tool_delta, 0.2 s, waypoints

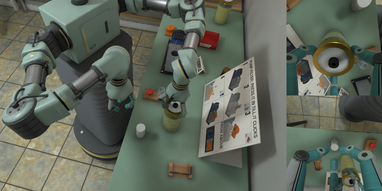R -71 693 435, 0 100 0, 64 0 77, 26, tips 0 -21 147, 18 10 147, -18 10 147. L 149 773 479, 0 100 0, -99 0 13, 82, tips 0 47 146, 41 -26 146, -44 -27 146. Base. Camera 943, 2 82 57, 100 -2 0

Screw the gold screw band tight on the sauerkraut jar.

R499500500500500500499i500500500m500500500 L499500506500500573486t500494499i491505499m510504499 B500500500
